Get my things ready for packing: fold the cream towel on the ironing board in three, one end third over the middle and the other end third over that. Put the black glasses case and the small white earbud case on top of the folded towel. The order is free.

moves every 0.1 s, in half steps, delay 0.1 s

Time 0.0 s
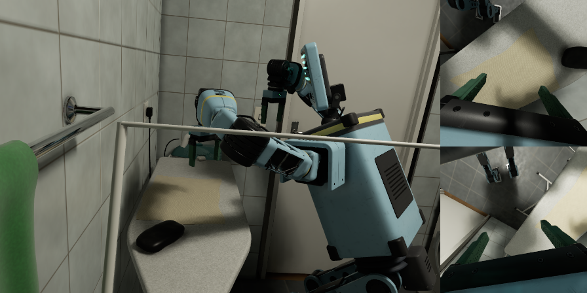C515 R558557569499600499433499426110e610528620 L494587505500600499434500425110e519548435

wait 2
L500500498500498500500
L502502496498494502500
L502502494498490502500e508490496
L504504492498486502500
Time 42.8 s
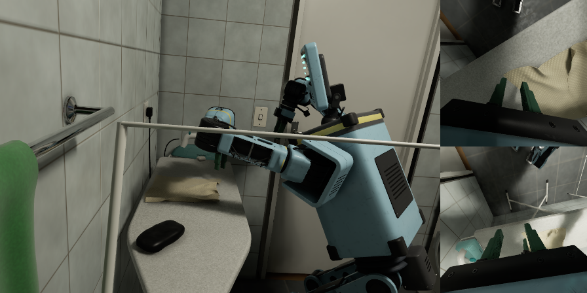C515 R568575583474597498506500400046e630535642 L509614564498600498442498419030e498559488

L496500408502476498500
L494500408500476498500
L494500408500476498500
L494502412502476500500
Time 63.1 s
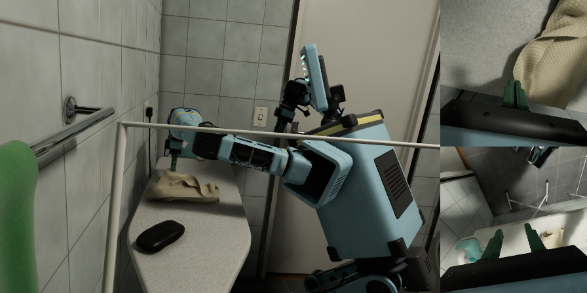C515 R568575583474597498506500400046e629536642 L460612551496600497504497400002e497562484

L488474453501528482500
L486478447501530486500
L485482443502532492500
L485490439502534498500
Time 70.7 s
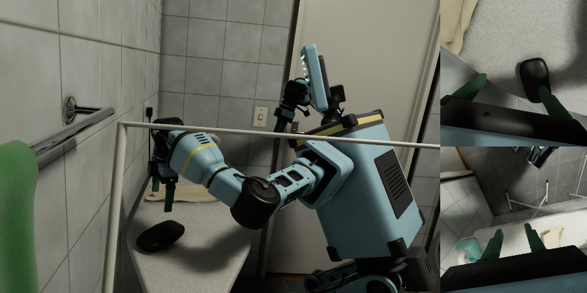C515 R568575583474597498506500400046e629536642 L466606460495600506553508416110e529581418

L510502461496464494500
L510502461496464494500
L510502463498466494500e515496487
L509504472498466496500e514492489
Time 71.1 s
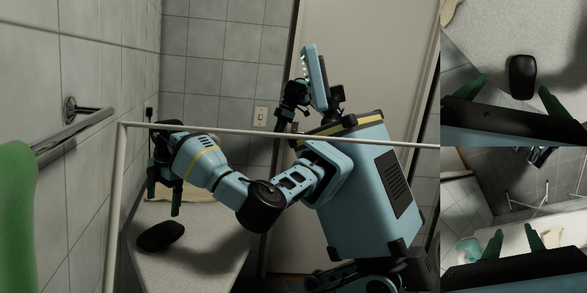C515 R568575583474597498506500400046e629536642 L468606451498600502575503434110e532581416

Re500502500 L507508480498470496500e512490491
L505522482498484498500e518494489
L505532484e518496489
L504520492
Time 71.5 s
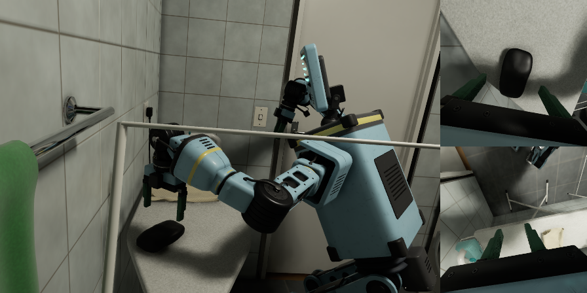C515 R568575583474597498506500400046e629536642 L470610446500600500585500447110e535580413

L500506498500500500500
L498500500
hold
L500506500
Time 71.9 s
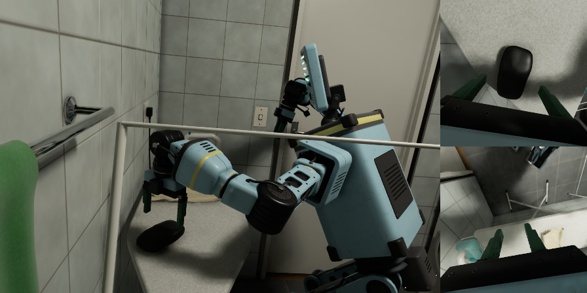C515 R568575583474597498506500400046e629536642 L470611446500600500585500447110e536580413

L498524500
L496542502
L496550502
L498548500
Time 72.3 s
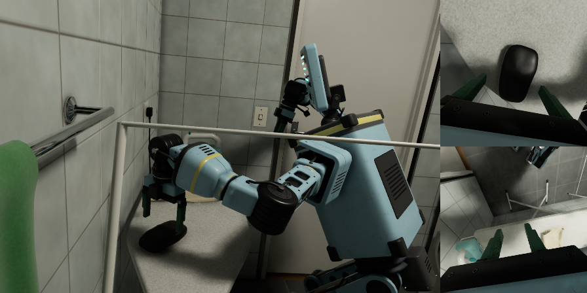C515 R568575583474597498506500400046e629536642 L469618446500600500585500447110e537580412

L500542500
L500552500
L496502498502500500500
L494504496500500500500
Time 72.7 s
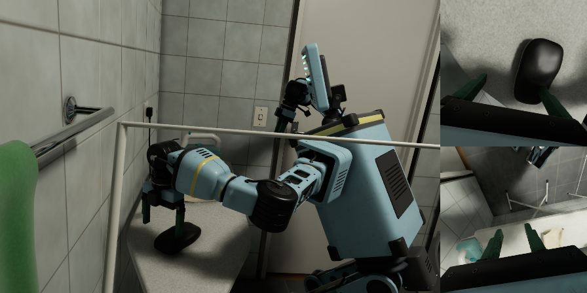C515 R568576583474597498506500400046e629536642 L469620446505600498584495446110e535579414

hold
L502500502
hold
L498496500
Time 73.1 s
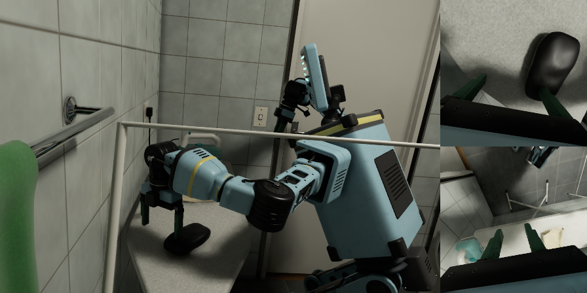C515 R568575583474597498506500400046e629536642 L469620446503600498584496447110e535579413

L498476500504500504500
L508458500504500508500
L532458499504502508500
L556468497e547492476
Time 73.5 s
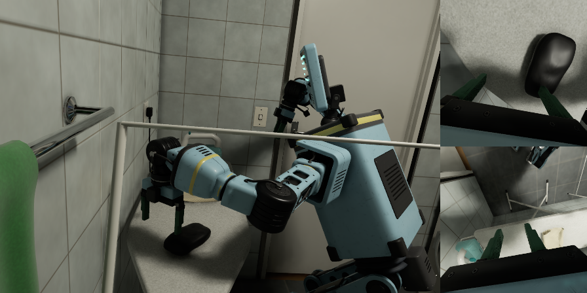C515 R568575583474597498506500400046e629536642 L472614445499600500584501446110e539579411

L572484495e565478469
L576496495e569474471
L560500497e559476477
L540502498e538478488
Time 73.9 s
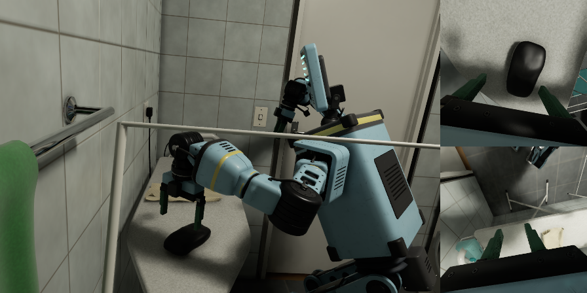C515 R568575583474597498506500400046e629536642 L485611444498600501584502446110e552574406

L518502499e518486495
hold
L500500500
hold
L500506500
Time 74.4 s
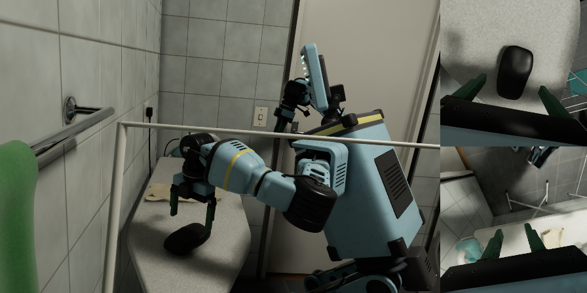C515 R568575583474597498506500400046e629536642 L489612444499600501584502446110e554572405

L496526500500502500500
L494544502500504500500
L496548502
L498546500
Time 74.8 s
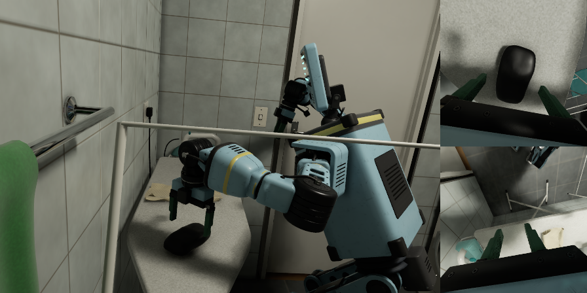C515 R568575583474597498506500400046e629536642 L488618445499600501583501444110e555572405

L498542500
L500536500e500508500
L500518500
hold
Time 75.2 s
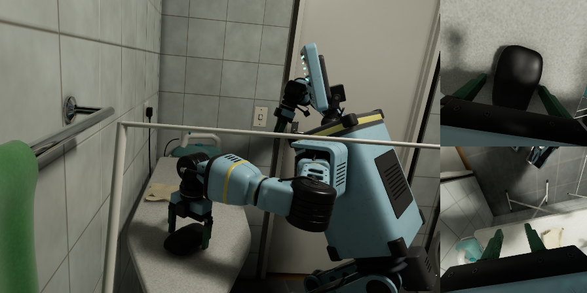C515 R568575583474597498506500400046e629536642 L488627445499600501583501444110e555573405

hold
L500500500
L500502500500500500460
hold
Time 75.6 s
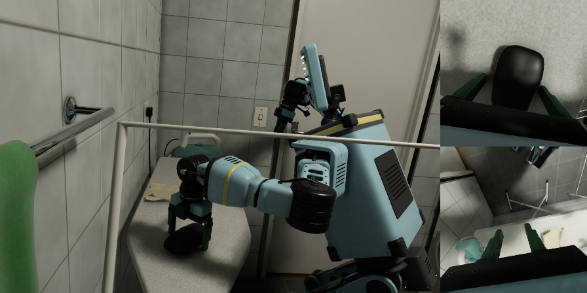C515 R568575583474597498506500400046e629536642 L488627445499600501583502444110e555573405

hold
hold
hold
hold
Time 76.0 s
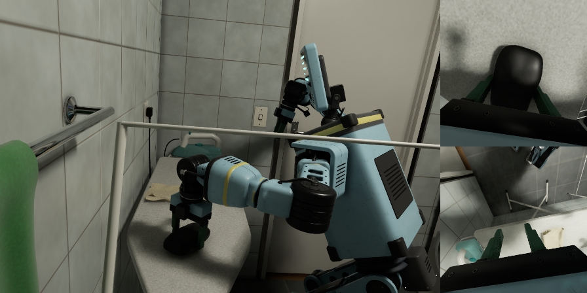C515 R568575583474597498506500400046e629536642 L488627445499600501583502444080e555573405

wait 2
L500472500
L500446502
L499428512
L495424526500502500500e470500509
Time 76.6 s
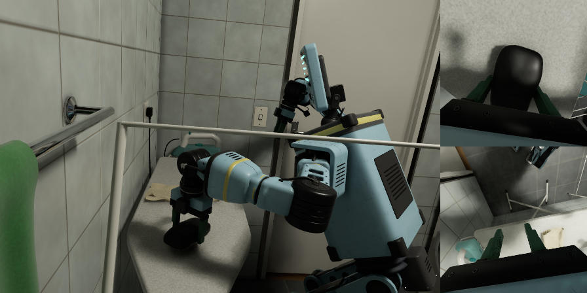C515 R568575583474597498506500400046e629536642 L488619445499600501583502444080e554572405

L490442544500512500500e455504516
L487466563500522500500e447504520
L482486581500528500500
L476494595500532500500
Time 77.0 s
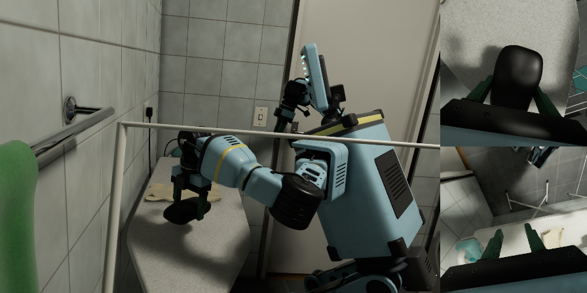C515 R568575583474597498506500400046e629536642 L485608456498600501576502435080e542573410

L475498603500532500500
L477498603500530502500
L477498603500530502500
L475498601500530500500
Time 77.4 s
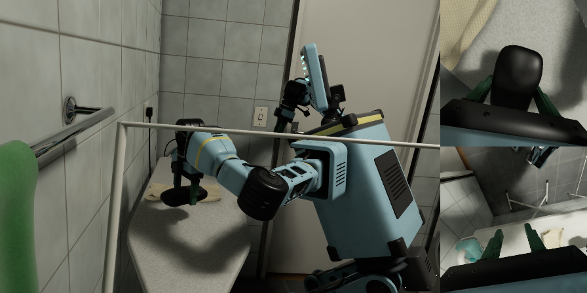C515 R568575583474597498506500400046e629536642 L480607479498600501559502419080e524575422

L475500603500530500500
L475500603500532502500
L477498603500532502500e438510583
L477498601500530502500e446504585
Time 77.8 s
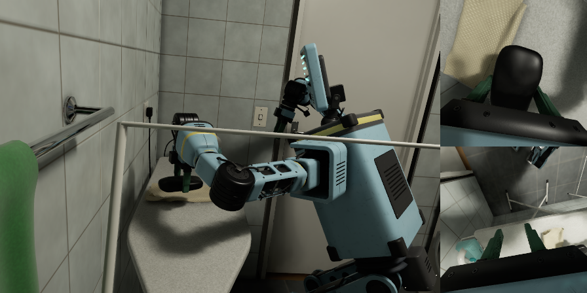C515 R568575583474597498506500400046e629536642 L474607502499600501537502407080e509578440

L478498595500530502500e454502584
R500500500 L480504585500530502500e463506578
L485530563500520500500e478508551
L490556539
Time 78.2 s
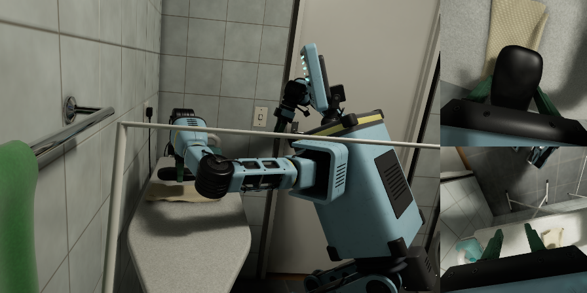C515 R568575583474597498506500400046e629535642 L470608522499600501516502401080e501579455

L495562516
L498556504
L500544500
L500532500
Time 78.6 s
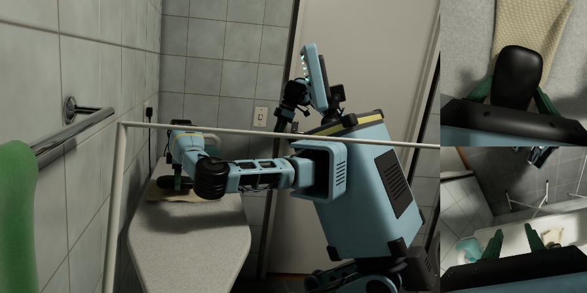C515 R568575583474597498506500400046e629536642 L469621525499600501515501401080e501583456

L500518500
L500506500
hold
hold
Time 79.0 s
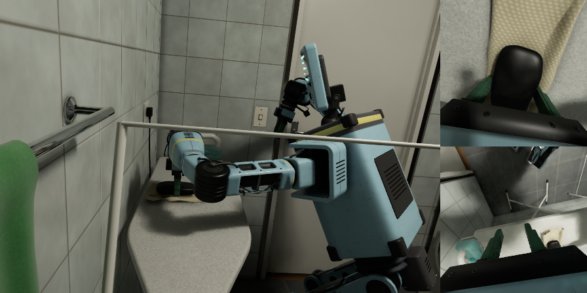C515 R568575583474597498506500400046e629536642 L469624525499600501515501401080e501583455

L500498500500502500522
hold
hold
L500496500
L500476500
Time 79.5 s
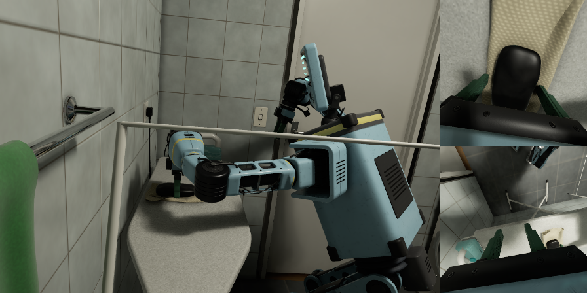C515 R568575583474597498506500400046e629536642 L469624525499600501514501401102e501583455

L502452500
L502432502
L502422508
L505430526500506504500
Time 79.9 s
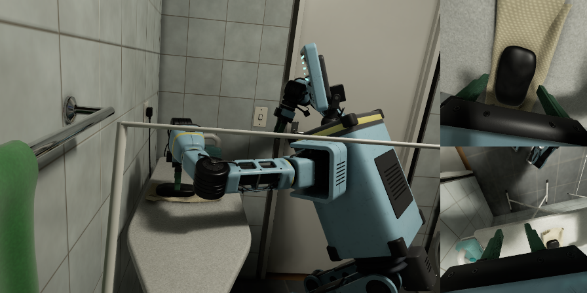C515 R568575583474597498506500400046e629536642 L469612526499600501514502401102e500580458

L510448550502512506500e488472541
L513474571502520510500e488470547
L514490587505526512500e487482559
L517498599505530514500e487494569
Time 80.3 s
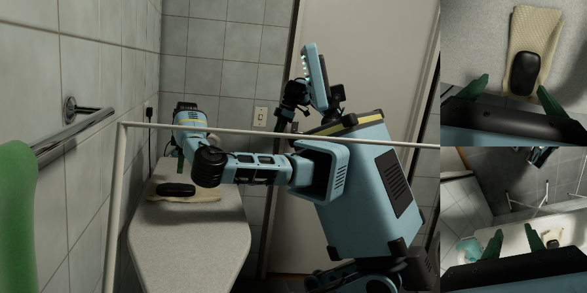C515 R568575583474597498506500400046e629536642 L471603538493600504502504400102e497575469

L517498601505530514500e489496575
L517496603505528514500e493496576
L517498603507528514500e497494576
L519500603507528514500
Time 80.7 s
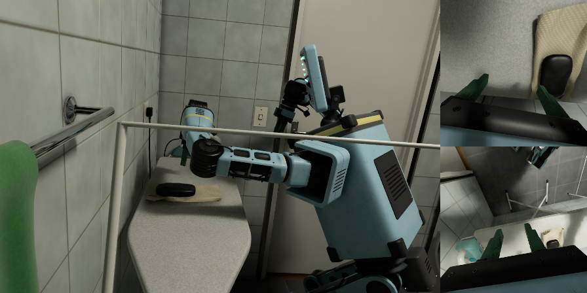C515 R568575583474597498506500400046e629536642 L475602561485598509480506402102e495574486

L517500603507528514500
L517500603505530512500
L519496605505530514500
L519496605507528514500
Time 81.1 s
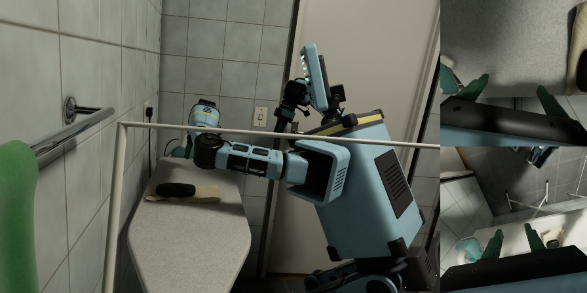C515 R568575583474597498506500400046e629536642 L479602584479596517458507410102e498573503

L519496603507528514500e521490573
L519498603507528514500e527496575
L519498603507528514500
L519498605507530514500
